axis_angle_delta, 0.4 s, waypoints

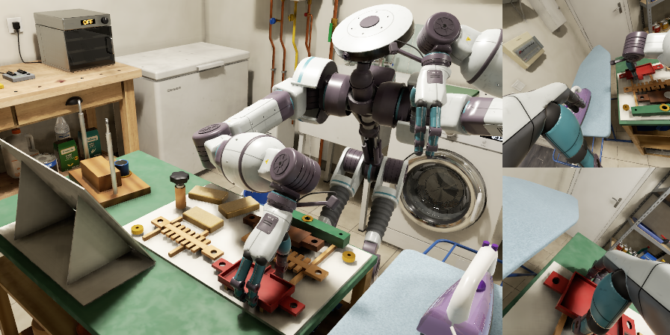R 912 60 38, 0 0 -100, 98 -17 0, 80, tips 21 9 153, 30 109 155, 6 109 154. L 514 252 286, 0 0 -100, -94 -34 0, 119, tips 21 14 152, 30 -130 154, 6 -130 154. Camera 1583 394 684, -78 -44 -44, -50 87 3

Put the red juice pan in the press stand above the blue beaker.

right position: -0.1 -1.0 3.3; rotation: 0.14 -0.36 -0.92 0.1; gripper: 6.5; thumb: 0.2 3.5 -0.4; index: 0.0 -2.2 -0.1; middle: 0.0 -1.3 -0.1
left position: 0.0 0.0 0.0
